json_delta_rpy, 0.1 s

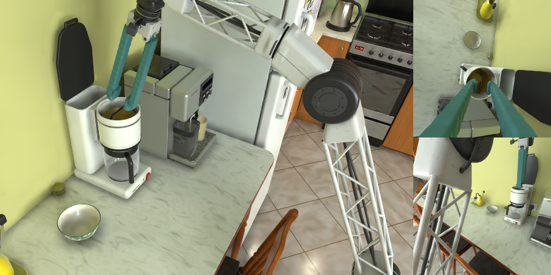R 999 26 381, 31 0 -95, 95 0 31, 38. Camera 364 855 1042, 29 -73 -62, -90 -43 9

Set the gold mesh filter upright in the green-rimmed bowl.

{"arm": {"position": {"x": 3.2, "y": 1.5, "z": -9.4}, "grip": 0.14}}
